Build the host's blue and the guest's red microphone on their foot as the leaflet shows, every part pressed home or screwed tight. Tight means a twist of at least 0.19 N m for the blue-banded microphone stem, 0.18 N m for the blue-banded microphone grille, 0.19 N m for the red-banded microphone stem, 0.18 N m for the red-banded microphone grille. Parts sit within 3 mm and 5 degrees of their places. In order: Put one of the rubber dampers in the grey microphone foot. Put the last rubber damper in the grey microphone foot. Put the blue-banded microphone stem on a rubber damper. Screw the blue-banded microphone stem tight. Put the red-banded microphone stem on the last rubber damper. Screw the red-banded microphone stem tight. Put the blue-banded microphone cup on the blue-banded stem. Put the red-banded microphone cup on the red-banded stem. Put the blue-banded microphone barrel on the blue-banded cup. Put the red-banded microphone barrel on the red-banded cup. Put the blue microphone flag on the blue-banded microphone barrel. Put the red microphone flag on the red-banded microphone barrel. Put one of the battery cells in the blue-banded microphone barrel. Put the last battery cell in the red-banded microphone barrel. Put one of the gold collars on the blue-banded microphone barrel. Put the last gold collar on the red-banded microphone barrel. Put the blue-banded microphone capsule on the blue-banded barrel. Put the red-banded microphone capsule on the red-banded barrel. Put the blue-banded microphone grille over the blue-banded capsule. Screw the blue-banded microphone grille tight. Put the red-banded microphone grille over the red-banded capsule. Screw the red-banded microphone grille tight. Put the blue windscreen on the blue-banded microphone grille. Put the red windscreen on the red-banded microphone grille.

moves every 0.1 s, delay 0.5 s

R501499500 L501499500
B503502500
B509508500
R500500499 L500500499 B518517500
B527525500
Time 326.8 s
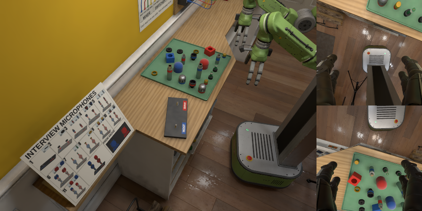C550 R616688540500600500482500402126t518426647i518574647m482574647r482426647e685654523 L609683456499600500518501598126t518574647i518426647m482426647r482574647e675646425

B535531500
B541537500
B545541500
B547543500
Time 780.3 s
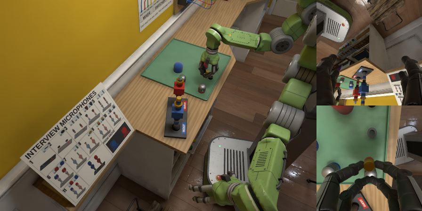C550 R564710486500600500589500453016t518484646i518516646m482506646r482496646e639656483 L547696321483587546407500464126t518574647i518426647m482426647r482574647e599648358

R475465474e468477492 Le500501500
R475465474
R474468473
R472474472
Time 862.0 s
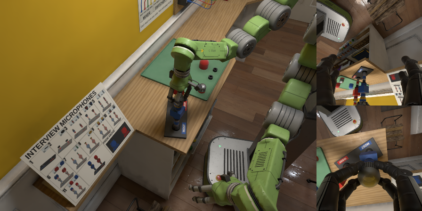C550 R521683410500600500439500421017t519483646i518516646m482517646r482483646e584640451 L546696321483587546407500464126t518574647i518426647m482426647r482574647e599648358

R502499501500503500500i503473487m503472486r503522491
R502499501500503500500i503473487m503472486r503522491
R502499501500504500500i503473487m503472486r503522491
R502499501500506500500i503473487m503472486r503522491
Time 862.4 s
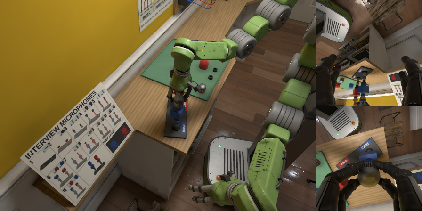C550 R521683410500600500434500425017t519483646i518516646m482517646r482483646e584640451 L546696321483587546407501464126t518574647i518426647m482426647r482574647e599648358

R502499501500507500500i503473487m503472486r503522491
R502499501500507500500i503473487m503472486r503522491
R502499501500506500500i503473487m503472486r503522491
Ri503473487m503472486r503522491
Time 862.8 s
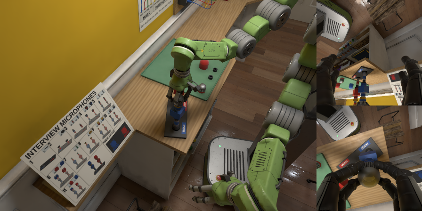C550 R521683410500600500431500428017t519483646i518516646m482517646r482483646e584640451 L546696321483587546407501464126t518574647i518426647m482426647r482574647e599648358

R502499501500499500500i503473487m503472486r503522491
Ri503473487m503472486r503522491
Ri503473487m503472486r503522491
Ri503473487m503472486r503522491
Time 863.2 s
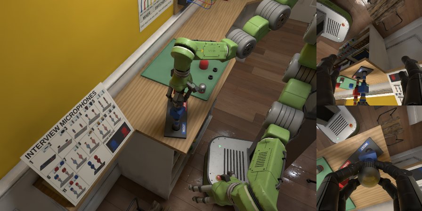C550 R521683410501600500424501435017t519483646i518516646m482517646r482483646e584641451 L546696321483587546407500464126t518574647i518426647m482426647r482574647e599648358

Ri503473487m503472486r503522491
Ri503473487m503472486r503522491
R502499501500502500500i503473487m503472486r503522491
R502499501500503500500i503473487m503472486r503522491
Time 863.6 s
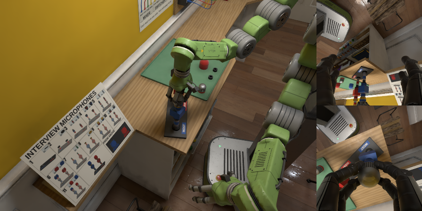C550 R521683410501600500425501434017t519483646i518517646m482517646r482483646e584640451 L546696321483587546407501464126t518574647i518426647m482426647r482574647e599648358

R502499501500503500500i503473487m503472486r503522491
R502499501500504500500i503473487m503472486r503522491
R502499501500504500500i503473487m503472486r503522491
R502499501500504500500i503473487m503472486r503522491
R502499501500504500500i503473487m503472486r503522491
R502499501500504500500i503473487m503472486r503522491
Rt499522489i503473487m503472486r503522491
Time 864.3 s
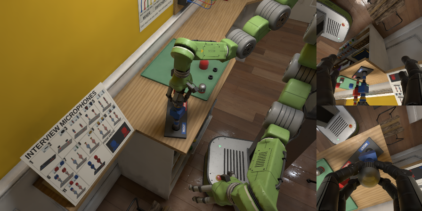C550 R521683410501600500423501437017t519483646i518516646m482517646r482483646e584640451 L546696321483587546407501464126t518574647i518426647m482426647r482574647e599648358

Ri503473487m503472486r503522491
Ri503473487m503472486r503522491
Ri503473487m503472486r503522491
Ri503473487m503472486r503522491
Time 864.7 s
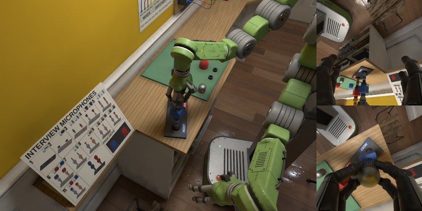C550 R521683410501600501420501441017t519483646i518516646m482517646r482483646e584640451 L546696321483587546407500464126t518574647i518426647m482426647r482574647e599648358

Ri503473487m503472486r503522491
Ri503473487m503472486r503522491
Ri503473487m503472486r503522491
Ri503473487m503472486r503522491
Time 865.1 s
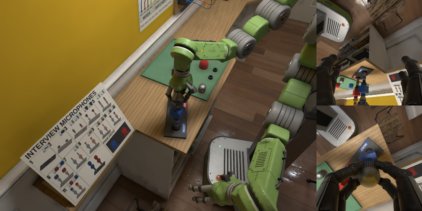C550 R521683410501600501419501442017t519483646i518517646m482517646r482483646e584640451 L546696321483587546407501464126t518574647i518426647m482426647r482574647e599648358

Ri503473487m503472486r503522491
Ri503473487m503472486r503522491
Ri503473487m503472486r503522491
Rt499513494i502483493m502482492r502514495
Rt500502499i500497499m500497499r500503499
Rt500499500i500501500m500501500r500499500
Rt500499500i500501500m500501500r500499500
Rt500498500i500501500m500501500r500498500
Rt500498500i500502500m500501500r500498500
Rt499492500i500508500m500507500r500492500
Rt499489501i500513500m500513500r500487500
Rm500514500r500490500
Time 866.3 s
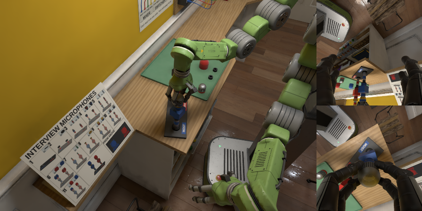C550 R521683410501600501419501442022t519481646i518519646m482520646r482480646e584640451 L546696321483587546407500464126t518574647i518426647m482426647r482574647e599648358

Ri500506500m500507500r500495500
Ri500501500m500501500
Rm500498500
hold
Le499495499
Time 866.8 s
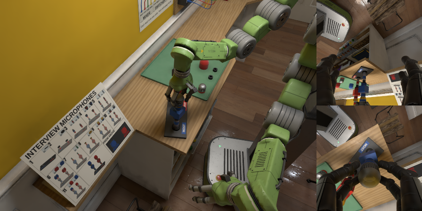C550 R521683410501600501419501442043t519471647i518530646m482530646r482470647e584640451 L546696321483587546407500464126t518574647i518426647m482426647r482574647e599648358

Le500491499
Le500489500
R502499501499496500500 L501500502499501500500
R501499501499490501500 L500500502497502500500e500496503
R501499501500482501500 L498501502494503501500
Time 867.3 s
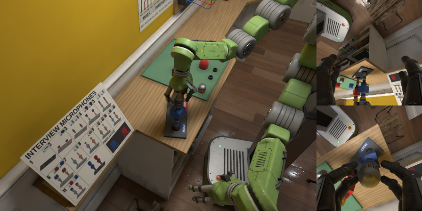C550 R521683410501600501419501442046t519470647i518531646m482531646r482469647e584640451 L546696321483587546407501464126t518574647i518426647m482426647r482574647e599647358

R501499501500474500500 L496502502490504501500
R501499501500467500500 L492503502487505502500
R502500502500461500500 L489504502485506503500
R502499501500457500500 L487503502483506504500
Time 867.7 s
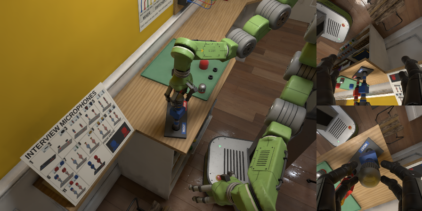C550 R521683410500600500423500436046t519470647i518531646m482531646r482469647e584640452 L546696321483588545406500465126t518574647i518426647m482426647r482574647e599644359

R501499501500456500500 L486503502483505505500
R501499501500456500500 L485502501483505506500
R502500501500456500500 L484503501483505506500
R502500501500456500500 L484504502483505507500
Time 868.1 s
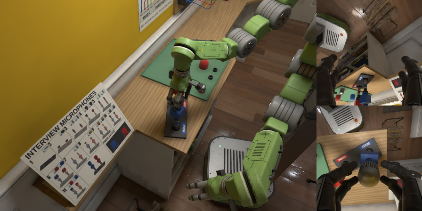C550 R521683410500600500460500408046t519470647i518531646m482531646r482469647e584640452 L542698321484594529404492473126t518574647i518426647m482426647r482574647e600647364

R501499500500456500500 L483505503483505507500
R501499501500456500500 L484506504483504507500
R502499501500456500500 L485507504483504508500
R502499501500456500500 L486508505483505508500
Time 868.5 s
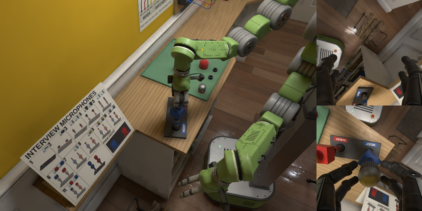C550 R521684411500600500525500403046t519470647i518531646m482531646r482469647e585638452 L535700321478597506403479485126t518574647i518426647m482426647r482574647e602652372

R501499501500456500500 L488508506483505508500
R501499501500456500500 L489507506483505508500
R502499501500457500500 L490507505483505509500
R502499501500456500500 L492506504483505509500
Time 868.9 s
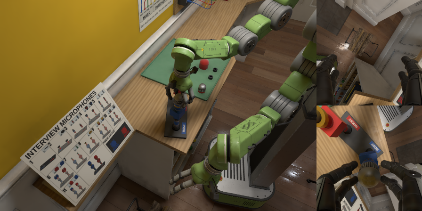C550 R521684411500600501579500439046t519470647i518531646m482531646r482469647e585637452 L527702321468594484405468498126t518574647i518426647m482426647r482574647e607656379

R501499501500456500500 L494505504483504509500
R501499501499456500500 L496504504483505509500
R501499501499456500500 L498504505484505509500
R501499501500456500500 L501504505484505509500
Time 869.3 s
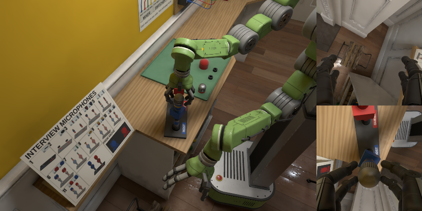C550 R521683411500600501600500500046t519470647i518531646m482531646r482469647e585635452 L521705323456583465410459514126t518574647i518426647m482426647r482574647e615660385

R501499500500456500500 L502504505484506509500
R501499500500456500500 L503503505484507509500
R502499501500457500500 L503502506485508509500
R502499501500456500500 L504502508486510509500
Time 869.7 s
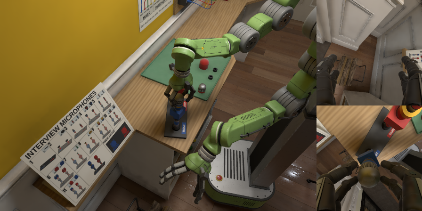C550 R521683412500600500579500561046t519470647i518531646m482531646r482469647e585633452 L518707324444566450417453531126t518574647i518426647m482426647r482574647e623661390

R501499501499456500500 L505502510487511509500
R501499501499456500500 L505503513488512508500
R501500501500456500500 L505502514489514508500e502492507
R502500501500457500500 L505500513490515508500
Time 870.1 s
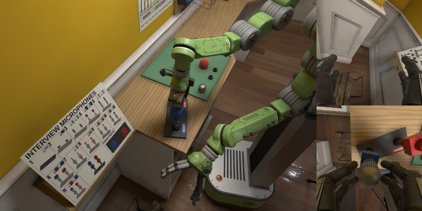C550 R521683411500600501525499597046t519470647i518531646m482531646r482469647e585631452 L518707326431546444427453550126t518574647i518426647m482426647r482574647e631662393

R501499501500457500500 L506499513491515507500
R501499501500459500500 L506498514492516507500
R501499501499463500500 L507496511492516507500
R501499501499470500500 L510495509492517506500
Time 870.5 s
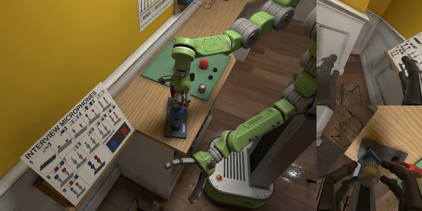C550 R520683411500600500460500592046t519470647i518531646m482531646r482469647e585629452 L519708331417528451444456570126t518574647i518426647m482426647r482574647e634661397

R501499501500478500500 L512493508492517505500
R502499501500486500500 L515493508492517504500
L518494508491517503500
R501499501500499500500 L520495511491517502500
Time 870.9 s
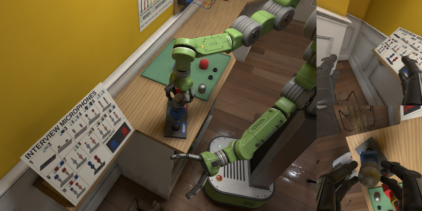C550 R521683411500600500415500552046t519470647i518531646m482531646r482469647e586626452 L522707337406514468465461585126t518574647i518426647m482426647r482574647e631658399

L520496515491517501500
L518497522491517501500
L515498530491518501500
L511497536492518502500
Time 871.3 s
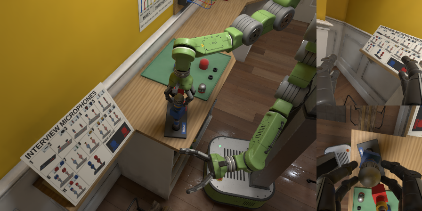C550 R521683411500600500405500532046t519470647i518531646m482531646r482469647e586625453 L528705342401506492490470595126t518574647i518426647m482426647r482574647e625659401

L508496541494517503500
L507496545495517504500
L506495546495517505500
L506493546496516505500
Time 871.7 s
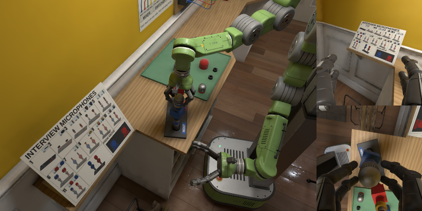C550 R520683411500600500405500532046t519470647i518531646m482531646r482469647e586625453 L535705352401506516514482597126t518574647i518426647m482426647r482574647e622659401

L507493546497515505500
L508494542498514505500
L508494534498511505500
L507495525499508505500
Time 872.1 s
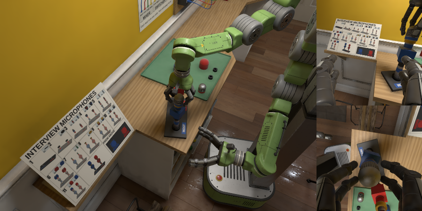C550 R520683411500600500405500532046t519470647i518531646m482531646r482469647e586625453 L539704371408504539538491592126t518574647i518426647m482426647r482574647e624658404

L505496517499506503500
L503498510499504502500
L502499505
hold
